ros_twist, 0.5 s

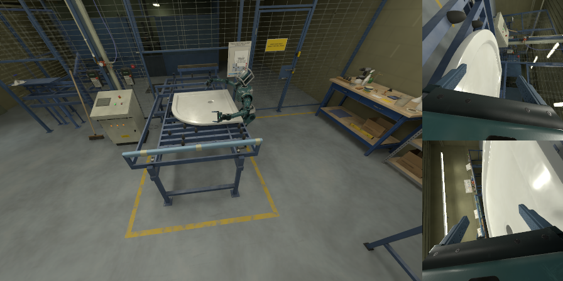R 591 -466 1040, 66 69 -29, -7 -33 -94, 110. L 579 542 1044, 79 -56 -23, 1 -36 93, 110. Base. Camera 760 2049 2012, -7 -74 -67, -99 12 -3

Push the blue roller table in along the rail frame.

right_twist: {linear: {x: -0.046, y: 0.183, z: -0.014}, angular: {x: -0.48, y: 0.26, z: 0.41}}
right_gripper: {position: 0.110}
left_twist: {linear: {x: -0.044, y: -0.029, z: 0.000}, angular: {x: 0.47, y: 0.09, z: -0.11}}
left_gripper: {position: 0.110}
cmd_vel: {linear: {x: 0.000, y: 0.000}, angular: {z: 0.000}}
